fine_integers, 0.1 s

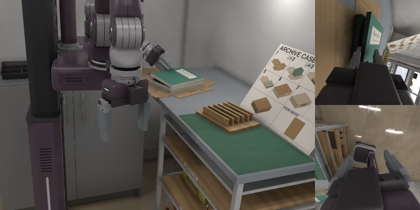R 70 -485 183, 0 0 -100, -89 -45 0, 94. L 399 390 63, 66 -49 -57, 28 -54 79, 38. Base. Camera -29 -1225 552, 21 90 -38, 98 -21 5
7011,-48500,18321,26726,-16448,9,9400,39883,38975,6265,21391,7285,6637,3831,0,0,0

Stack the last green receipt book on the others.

6998,-48503,18325,26739,-16456,-15,9400,39483,39744,6397,22559,7400,6529,3814,22,-6,1
